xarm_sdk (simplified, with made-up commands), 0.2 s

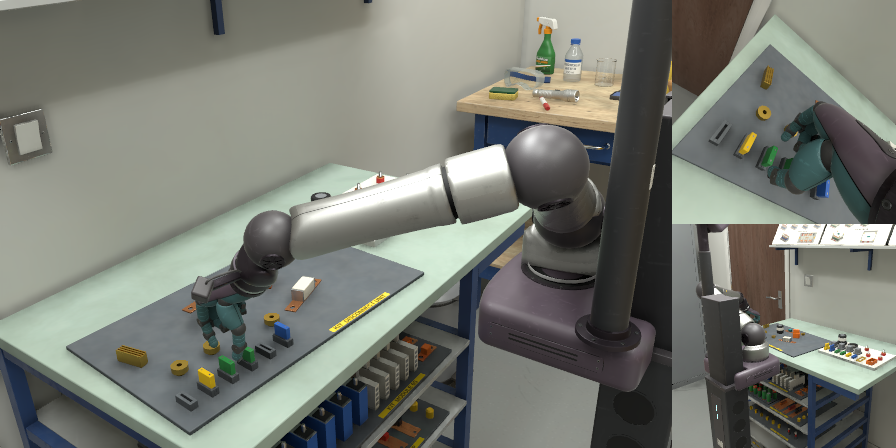R 411 468 67, 0 0 -100, 100 -7 0, 24, tips 15 20 124, 15 74 125, 7 43 74, -10 40 66, -21 39 60. Base. Camera -256 1037 654, 56 -72 -41, -80 -60 -4
arm.set_servo_cartesian([411.1, 468.5, 67.1, 179.9, 0.0, 85.8])
arm.set_gripper_position(210)
arm.move_thumb(14.8, 19.8, 124.1)
arm.move_index(14.6, 73.8, 125.3)
arm.move_middle(6.6, 43.3, 73.9)
arm.move_ring(-9.7, 39.9, 65.9)
arm.move_little(-21.4, 39.2, 59.6)
base.move(0.0, 0.0, 0.0)

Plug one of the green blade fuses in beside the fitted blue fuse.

arm.set_servo_cartesian([410.4, 468.6, 52.7, 179.9, 0.1, 85.8])
arm.set_gripper_position(212)
arm.move_thumb(14.8, 19.5, 124.2)
arm.move_index(14.6, 73.7, 125.2)
arm.move_middle(6.5, 43.7, 73.5)
arm.move_ring(-9.7, 39.8, 65.8)
arm.move_little(-20.8, 39.2, 58.9)
